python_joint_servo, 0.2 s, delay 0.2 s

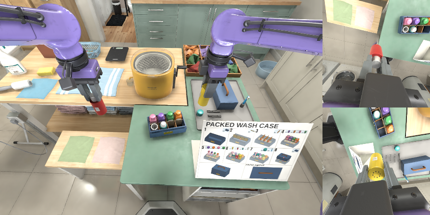R joints 139 33 48 98 -23 -93 -16, 499 -165 368, 0 0 -100, 100 0 0, 38. L joints 169 18 15 110 0 -77 44, 446 220 392, 0 0 -100, 0 -100 0, 23. Torso joints 833. Base. Head 0 52. Camera 125 0 742, 62 0 -79, 0 -100 0
right.servo_j([2.432, 0.573, 0.846, 1.711, -0.407, -1.626, -0.284])
right.gripper.move(0.038)
left.servo_j([2.957, 0.306, 0.261, 1.927, -0.002, -1.339, 0.760])
left.gripper.move(0.023)
torso.move(0.833)
base.move(0.000, 0.000, 0.000)
head.move(0.000, 0.907)

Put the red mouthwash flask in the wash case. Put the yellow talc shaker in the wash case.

right.servo_j([2.267, 0.506, 0.956, 1.562, -0.465, -1.660, -0.575])
right.gripper.move(0.000)
left.servo_j([2.959, 0.307, 0.261, 1.928, -0.002, -1.340, 0.760])
left.gripper.move(0.000)
head.move(0.002, 0.908)
